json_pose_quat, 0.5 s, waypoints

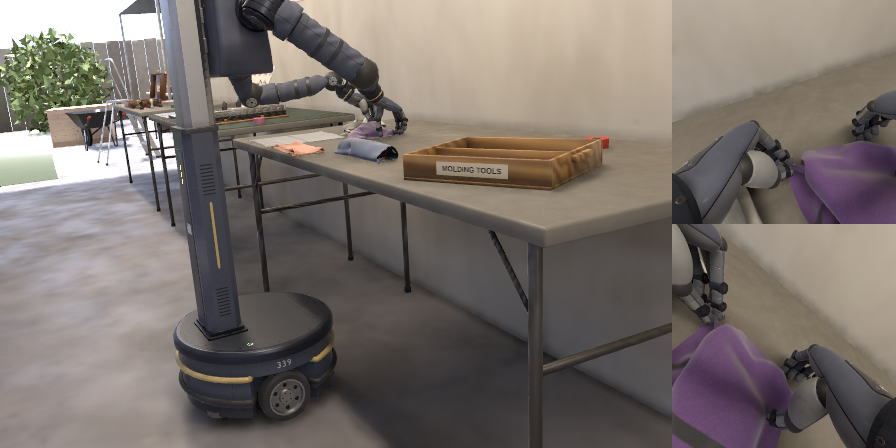R 586 16 816, 1 3 -100, 100 1 1, 54, tips 15 12 124, 21 81 125, 4 81 126, -12 82 121, -28 83 109. L 614 165 836, 6 -41 -91, -100 -1 -7, 0, tips 13 -40 125, 20 -53 126, 4 -52 126, -12 -47 122, -28 -49 109. Base. Camera -622 -1959 1086, 43 87 -25, 89 -46 -8
{"right": {"position": [0.586, 0.016, 0.816], "rotation": [0.009, -0.705, -0.709, -0.016], "gripper": 0.054, "thumb": [0.015, 0.012, 0.124], "index": [0.021, 0.081, 0.125], "middle": [0.004, 0.081, 0.126], "ring": [-0.012, 0.082, 0.121], "little": [-0.028, 0.083, 0.109]}, "left": {"position": [0.614, 0.165, 0.836], "rotation": [0.124, 0.689, -0.694, 0.170], "gripper": 0.000, "thumb": [0.013, -0.040, 0.125], "index": [0.020, -0.053, 0.126], "middle": [0.004, -0.052, 0.126], "ring": [-0.012, -0.047, 0.122], "little": [-0.028, -0.049, 0.109]}, "base": [0.000, 0.000, 0.000]}

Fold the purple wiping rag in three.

{"right": {"position": [0.586, 0.016, 0.812], "gripper": 0.044, "thumb": [0.016, 0.022, 0.123], "index": [0.021, 0.076, 0.124], "middle": [0.004, 0.078, 0.125], "ring": [-0.012, 0.076, 0.121], "little": [-0.028, 0.077, 0.109]}, "left": {"thumb": [0.016, -0.061, 0.117], "index": [0.020, -0.039, 0.121], "middle": [0.004, -0.045, 0.122]}}
